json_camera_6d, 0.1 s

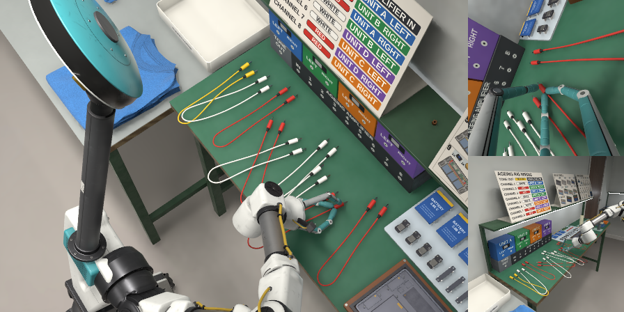R 258 136 1957, 74 -3 67, -51 62 59, 13, tips 0 -24 199, 7 1 198, -7 1 198. Base. Camera 1829, -9 -46 -89
{"arm": {"position": [0.258, 0.136, 1.957], "rotation": [0.439, 0.782, -0.443, -0.513, 0.623, 0.590], "gripper": 0.013, "thumb": [0.000, -0.024, 0.199], "index": [0.007, 0.001, 0.198], "middle": [-0.007, 0.001, 0.198]}, "base": [0.000, 0.000, 0.000]}

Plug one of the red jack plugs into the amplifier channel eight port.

{"arm": {"position": [0.271, 0.121, 1.935], "rotation": [0.466, 0.766, -0.442, -0.501, 0.640, 0.582], "gripper": 0.016, "thumb": [0.000, -0.024, 0.200], "index": [-0.009, 0.000, 0.192], "middle": [0.010, -0.001, 0.192]}, "base": [0.000, 0.000, 0.000]}
